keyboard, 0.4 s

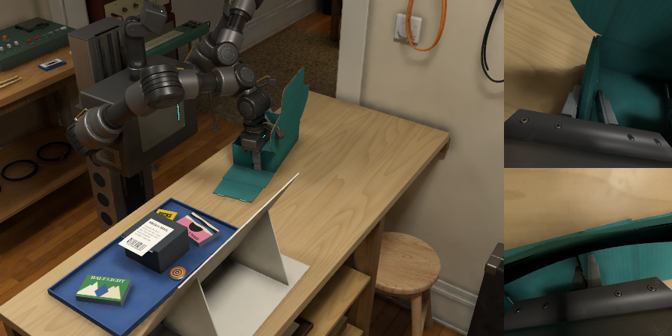R 6 1014 1504, 5 100 -2, -40 0 -91, 2. L 63 997 1697, 57 78 -28, -40 -4 -92, 29. Base. Camera 1879, -1 56 83, 100 1 0

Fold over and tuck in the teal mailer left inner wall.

R> x2 L> d1 w3 i1 x14
